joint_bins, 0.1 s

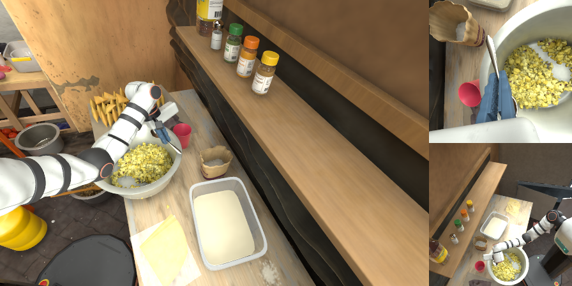R joints 41 3 70 156 110 99, 520 -227 180, -4 -42 -91, -94 32 -11, 6. Torso joints 869. Camera 91 -519 775, 64 14 -76, 35 -93 12

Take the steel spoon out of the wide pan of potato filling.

140 131 105 129 123 141 0 128
